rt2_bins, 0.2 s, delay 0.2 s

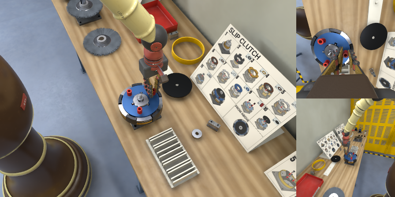R 684 30 133, 0 0 -100, 93 36 0, 19. Base. Camera 609 -535 962, 5 53 -84, 99 -10 0

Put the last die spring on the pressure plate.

0 128 128 126 128 128 128 229 128 128 128
